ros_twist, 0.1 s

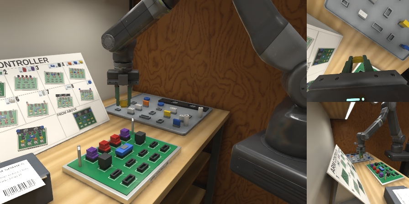R 569 221 105, 1 -1 -100, -55 -84 0, 30. Base. Camera -105 638 375, 73 -61 -32, -63 -78 4

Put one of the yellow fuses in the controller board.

twist: {linear: {x: -0.198, y: 0.137, z: 0.004}, angular: {x: 0.03, y: -0.03, z: 0.72}}
gripper: {position: 0.000}
cmd_vel: {linear: {x: 0.000, y: 0.000}, angular: {z: 0.00}}
